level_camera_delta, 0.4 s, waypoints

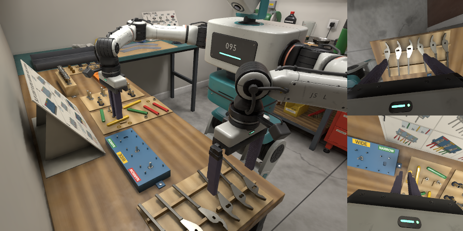R -218 438 713, 0 100 -1, -65 0 76, 18. L 151 414 378, 1 100 0, -82 1 -58, 128. Base. Camera 521, 0 53 85, 100 -1 0

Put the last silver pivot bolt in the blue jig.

R417509635500491500500 L500500500 B500500500
